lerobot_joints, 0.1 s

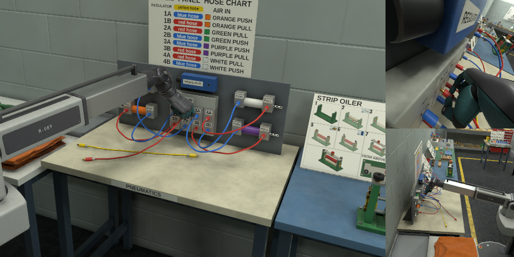R joints 4 94 279 -25 -69 82, 905 -115 114, 29 20 -94, 26 -96 -12, 0, tips 18 36 104, 19 58 103, 7 33 70, -8 29 63, -17 31 56. Torso joints 574. Base. Camera -445 -954 719, 80 47 -38, 52 -85 4
{"j1.pos": 3.9, "j2.pos": 94.2, "j3.pos": 279.1, "j4.pos": -24.6, "j5.pos": -69.5, "j6.pos": 81.9, "grip.pos": 0, "thumb_x.pos": 18.0, "thumb_y.pos": 36.2, "thumb_z.pos": 104.5, "index_x.pos": 19.3, "index_y.pos": 58.3, "index_z.pos": 102.7, "middle_x.pos": 7.1, "middle_y.pos": 32.5, "middle_z.pos": 69.6, "ring_x.pos": -7.7, "ring_y.pos": 29.1, "ring_z.pos": 63.4, "little_x.pos": -17.0, "little_y.pos": 30.9, "little_z.pos": 55.9, "t1.pos": 574.3, "forward.pos": 0.0, "left.pos": 0.0, "turn_left.pos": 0.0}

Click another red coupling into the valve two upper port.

{"j1.pos": 3.8, "j2.pos": 94.4, "j3.pos": 284.6, "j4.pos": -24.6, "j5.pos": -69.7, "j6.pos": 81.8, "grip.pos": 1, "thumb_x.pos": 22.0, "thumb_y.pos": 62.2, "thumb_z.pos": 82.5, "index_x.pos": 24.3, "index_y.pos": 36.2, "index_z.pos": 84.7, "middle_x.pos": 7.1, "middle_y.pos": 32.8, "middle_z.pos": 69.3, "ring_x.pos": -8.0, "ring_y.pos": 29.3, "ring_z.pos": 62.4, "little_x.pos": -16.4, "little_y.pos": 30.9, "little_z.pos": 56.4, "t1.pos": 574.4, "forward.pos": 0.0, "left.pos": 0.1, "turn_left.pos": 0.0}
